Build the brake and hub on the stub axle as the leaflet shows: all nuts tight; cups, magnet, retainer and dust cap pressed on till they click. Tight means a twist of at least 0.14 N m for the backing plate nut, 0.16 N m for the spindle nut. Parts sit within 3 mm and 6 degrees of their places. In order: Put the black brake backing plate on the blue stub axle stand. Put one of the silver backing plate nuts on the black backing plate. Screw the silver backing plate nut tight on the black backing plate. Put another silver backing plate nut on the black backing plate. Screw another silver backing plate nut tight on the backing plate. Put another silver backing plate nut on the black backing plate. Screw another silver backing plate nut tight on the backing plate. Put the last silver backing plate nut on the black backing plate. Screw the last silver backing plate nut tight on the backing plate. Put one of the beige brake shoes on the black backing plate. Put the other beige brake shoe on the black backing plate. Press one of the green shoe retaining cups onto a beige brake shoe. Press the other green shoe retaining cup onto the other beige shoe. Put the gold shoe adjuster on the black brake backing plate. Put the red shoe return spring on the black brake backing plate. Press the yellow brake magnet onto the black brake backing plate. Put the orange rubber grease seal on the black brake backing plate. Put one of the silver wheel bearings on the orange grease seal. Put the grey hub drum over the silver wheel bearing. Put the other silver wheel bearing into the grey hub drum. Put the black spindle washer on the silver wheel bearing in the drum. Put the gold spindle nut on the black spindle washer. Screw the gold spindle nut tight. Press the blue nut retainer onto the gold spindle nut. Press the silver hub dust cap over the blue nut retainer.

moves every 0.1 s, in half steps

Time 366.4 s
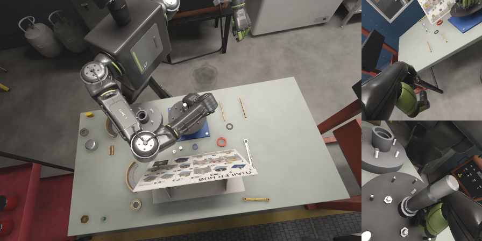C565 R486704358497600498440500580001t517535606i519558607m507544567r490540560l479540554e451640294 L549681448500600500472500596008t518470606i518437608m507457574r490460566l478461560e494611522

R503498505502462499500t497496500i499504500
R502500506499422498500l500500501
R499500503499402498500e567492556
R497498499499396498500
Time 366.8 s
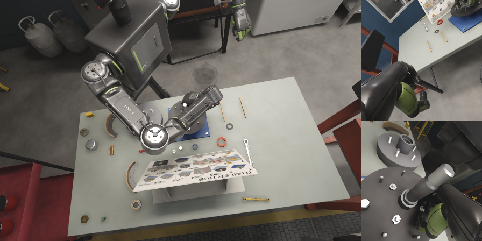C565 R487704359499600498410500544006t514531606i518562607m507544569r490540561l479540555e461640302 L550682448500600500472500596008t518470606i518437608m507457574r490460566l478461560e494611522

R495498496499396498500t501499500i500501500m500500502r500500501l500500501
R493500497497406499500t502499501i500501501m500500503r500500502l500500502e543484546
R496498498497442499500t503499500i500501501m500500504
Rt502500500r500500502l500500502
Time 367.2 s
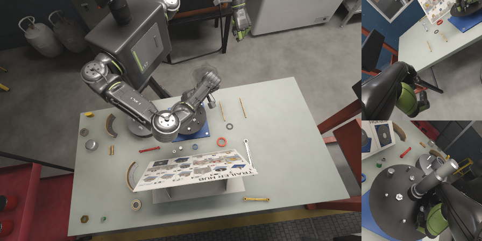C565 R487704358501600497402500483007t516530607i518563607m507543572r490540563l478540557e469637310 L550681448500600500472500596008t518470606i518437608m507457574r490460566l478461560e494611522

R499500498500498500500r500500502
hold
Rt501504500i500496500m500500501r500500502l501500502
R497500499500498500500t501506498i501495498r499500500l501500500
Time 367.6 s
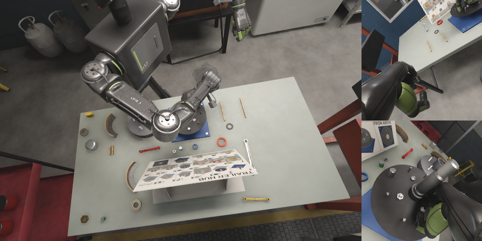C565 R487704358500600497402500482006t517531606i518562607m507543573r490540565l479539559e469637311 L550681448500600500472500596008t518470606i518437608m507457574r490460566l478461560e494611522

R497500499500504500500t502515493i502487493m500500498r500500498l500500498
R497498502500540500500t503522487i504482488m500500497r500500497l500500497
R496496501500580500500t502518490i503486492m500500497r500500497e469510465
R496496501502598499500t502514492i502488494m500500497r500500497l501501498
